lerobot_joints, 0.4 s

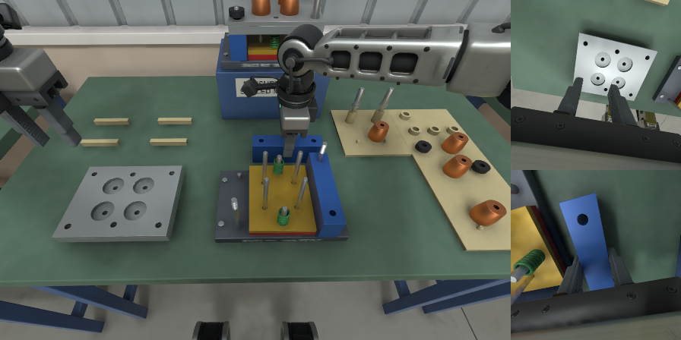R joints 89 21 -100 82 -89 79 -29, 489 -71 36, -1 0 -100, 100 0 -1, 36. L joints 132 68 -123 118 -74 88 45, 370 300 173, 0 0 -100, 0 -100 0, 39. Torso joints 381. Base. Head 0 52. Camera 116 0 419, 62 0 -79, 0 -100 0
{"right_j1.pos": 88.9, "right_j2.pos": 20.8, "right_j3.pos": -100.2, "right_j4.pos": 81.9, "right_j5.pos": -89.3, "right_j6.pos": 79.4, "right_j7.pos": -28.8, "right_grip.pos": 32, "left_j1.pos": 131.5, "left_j2.pos": 67.7, "left_j3.pos": -123.2, "left_j4.pos": 117.8, "left_j5.pos": -74.4, "left_j6.pos": 88.5, "left_j7.pos": 45.4, "left_grip.pos": 36, "t1.pos": 381.3, "forward.pos": 0.0, "left.pos": 0.0, "turn_left.pos": 0.0, "pan.pos": 0.1, "tilt.pos": 51.9}

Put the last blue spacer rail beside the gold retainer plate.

{"right_j1.pos": 97.9, "right_j2.pos": 21.6, "right_j3.pos": -95.6, "right_j4.pos": 83.9, "right_j5.pos": -82.5, "right_j6.pos": 88.0, "right_j7.pos": -24.2, "right_grip.pos": 23, "left_j1.pos": 131.6, "left_j2.pos": 67.8, "left_j3.pos": -123.2, "left_j4.pos": 117.9, "left_j5.pos": -74.5, "left_j6.pos": 88.5, "left_j7.pos": 45.4, "left_grip.pos": 36, "t1.pos": 381.3, "forward.pos": 0.0, "left.pos": 0.0, "turn_left.pos": 0.0, "pan.pos": 0.0, "tilt.pos": 51.9}
